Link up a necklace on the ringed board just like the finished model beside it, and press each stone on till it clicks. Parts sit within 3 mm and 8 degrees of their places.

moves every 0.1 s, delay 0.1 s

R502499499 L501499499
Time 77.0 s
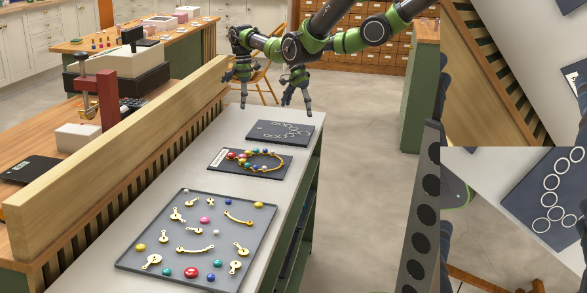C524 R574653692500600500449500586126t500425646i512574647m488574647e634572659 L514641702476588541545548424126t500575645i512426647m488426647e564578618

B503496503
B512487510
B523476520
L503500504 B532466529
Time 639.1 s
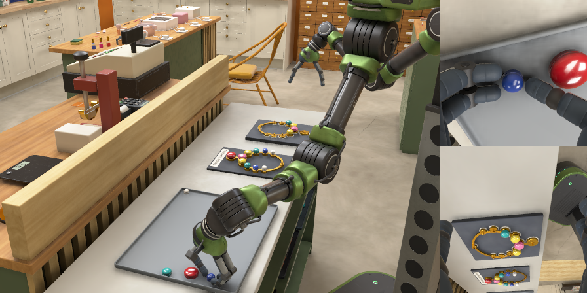C524 R597652778492597475595500468126t500425646i512574647m488574647e658630716 L495694489501600499422502563021t500520629i512481630m488481631e566639543

Lt500501501
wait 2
L501500499
Lt500495500i500505500m500505500
hold
L501500499t500495500m500505500
Lt500495500i500505500m500505500
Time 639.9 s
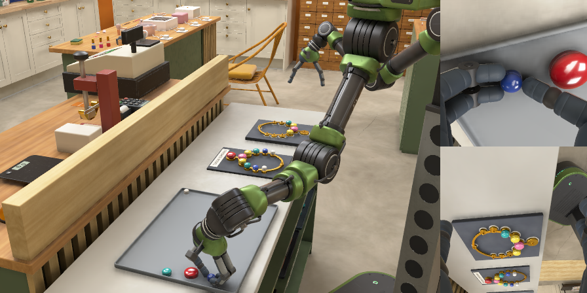C524 R597652778492597475595500468126t500425646i512574647m488574647e658630716 L495694489501600499422502563013t500515630i512485631m488486631e566639543

L501500499t500499500i500501500m500501500
Lt500498499i500501499m500501499
hold
hold
Lt500499499
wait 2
L501500500t500498499i500502499m500502499
L501501500
L501502500
L501503500
hold
L501504500
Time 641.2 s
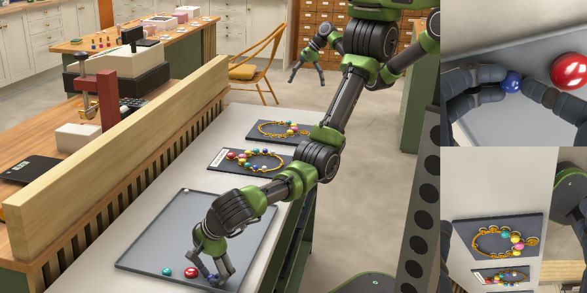C524 R597652778492597475595500468126t500425646i512574647m488574647e658630716 L495694489501600499422502563012t500514628i512485630m488485630e566639542

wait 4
L502500499
L502497499
L502496499
L503496500500499500500
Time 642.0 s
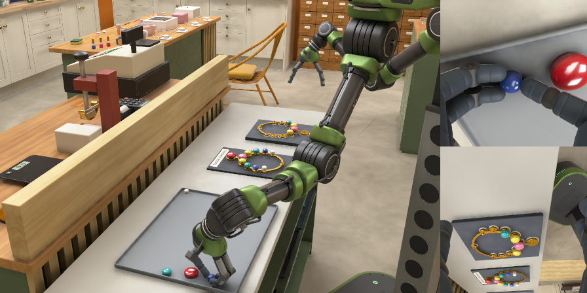C524 R597652778492597475595500468126t500425646i512574647m488574647e658630716 L495694489502600499422502563012t500515629i512485630m488485630e566639542

L509497504500496500500
L517497508500493500500
L524496513500489500500
L529494515500487500500
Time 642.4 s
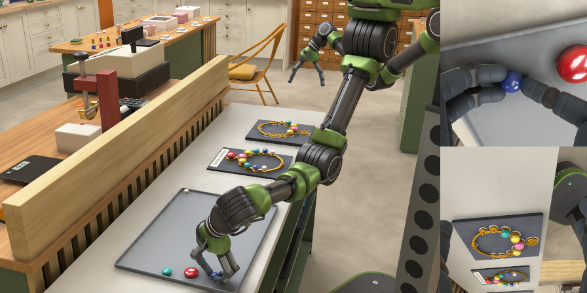C524 R597652778492597475595500468126t500425646i512574647m488574647e658630717 L501693491502600499417502555012t500515629i512485630m488485630e570643546

L531493517500486500500
L532493517500487500500
L531495518500488500500
L531498518501489500500
